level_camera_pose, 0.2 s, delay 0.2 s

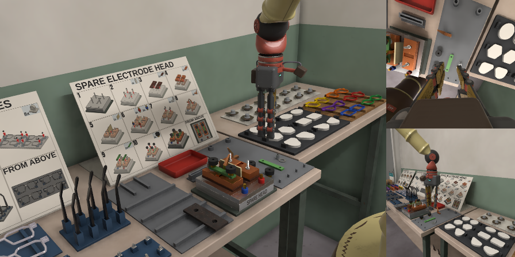R 189 405 959, 0 100 -1, 46 1 89, 35. Base. Camera 1342, -2 38 92, 100 5 0
R547601490500600499546501589035 B500500500

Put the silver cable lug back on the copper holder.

R555612497500600500574501567019
